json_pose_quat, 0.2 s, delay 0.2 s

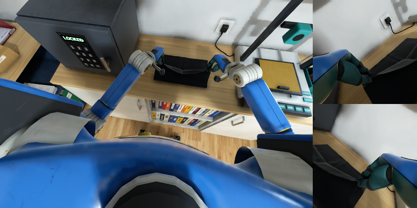R 563 -198 957, 22 24 -94, 94 19 27, 0, tips 15 40 125, 21 51 126, 4 49 125. L 563 60 957, 26 -19 -95, -95 14 -29, 0, tips 14 -41 125, 21 -51 126, 4 -49 125. Base. Camera 108 8 1491, 36 6 -93, 17 -99 0
{"right": {"position": [0.563, -0.198, 0.957], "rotation": [0.013, 0.616, 0.770, 0.165], "gripper": 0.000, "thumb": [0.015, 0.040, 0.125], "index": [0.021, 0.051, 0.126], "middle": [0.004, 0.049, 0.125]}, "left": {"position": [0.563, 0.060, 0.957], "rotation": [0.039, -0.636, 0.754, -0.158], "gripper": 0.000, "thumb": [0.014, -0.041, 0.125], "index": [0.021, -0.051, 0.126], "middle": [0.004, -0.049, 0.125]}, "base": [0.000, 0.000, 0.000]}

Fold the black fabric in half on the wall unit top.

{"right": {"position": [0.639, -0.199, 0.923], "rotation": [-0.054, 0.643, 0.757, 0.098], "thumb": [0.016, 0.055, 0.120], "index": [0.020, 0.041, 0.122], "middle": [0.004, 0.046, 0.124]}, "left": {"position": [0.640, 0.061, 0.922], "rotation": [-0.025, -0.660, 0.746, -0.086], "thumb": [0.017, -0.056, 0.120], "index": [0.021, -0.040, 0.122], "middle": [0.005, -0.045, 0.123]}}
